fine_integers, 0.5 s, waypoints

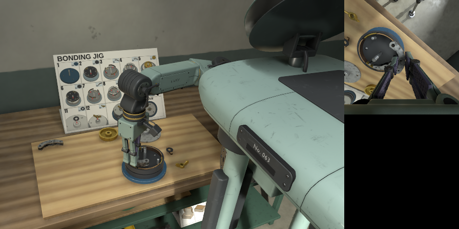R 446 234 108, 1 0 -100, -63 77 0, 16. Base. Camera -271 462 726, 77 -37 -52, -39 -92 8
44589,23370,10794,-10539,29518,29,1632,0,0,0

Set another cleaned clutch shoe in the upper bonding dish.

42677,21468,10780,-15898,27107,-1,46,-7,9,0
